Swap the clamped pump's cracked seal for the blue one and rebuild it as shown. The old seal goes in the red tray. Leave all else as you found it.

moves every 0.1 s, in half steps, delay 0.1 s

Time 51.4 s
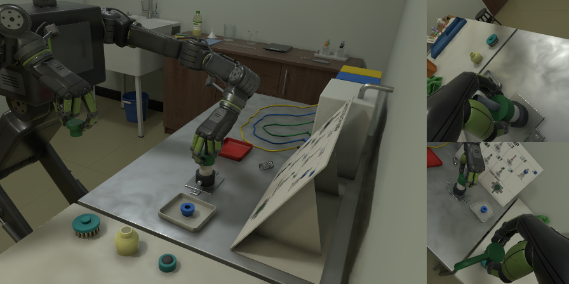C527 R431585428499600500598501479031t516523624i523568626m506569625r490543556l478542551e352563387 L504620460500600501559499581038t515479624i524425625m506426625r490459557l479460552e491572547

L499494504498428499500t503475493l500499499
L499494502500426500500i498513497r499499499e508476549
L499494502500426500500r499499499l500499500
L499494502498428499500
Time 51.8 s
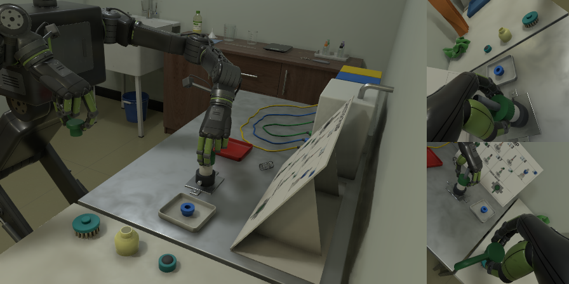C527 R431585428499600500598501479031t516523624i523568626m506569625r490543556l478542551e352563387 L504620460500600501508499600038t515478624i524425625m506426625r490458556l478459551e493568558

L499494502498428499500
L499496502500428500500
L500496500500428500500
L502494501498438499500
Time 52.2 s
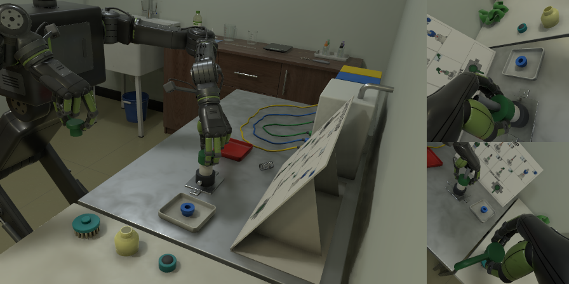C527 R431585428499600500598501479031t516523624i523568626m506569625r490543556l478542551e352563387 L504620460500600501456499590038t516479624i524425625m506427625r490458556l478459551e494565557

Rt500518496 L502492501498454499500
L502492501500474500500
L502492501500490500500
hold
